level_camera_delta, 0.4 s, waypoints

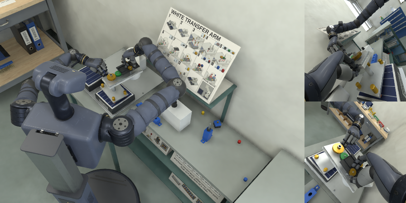R -148 1114 1153, 0 100 0, -87 0 50, 30, tips 15 24 124, 24 69 126, 6 70 125, -10 40 66, -21 39 59. L -303 1178 1143, 56 80 -22, -74 60 29, 0, tips 10 -39 124, 22 -44 123, 6 -50 125, -10 -41 61, -22 -40 55. Base. Camera 2101, -1 78 62, 100 2 0

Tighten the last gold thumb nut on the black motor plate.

R500502498500499499488t500501500i500490500m500491501r500500500l500500500 L501500498t500496499i501495502m500502499r500500501l500500500 B500500500
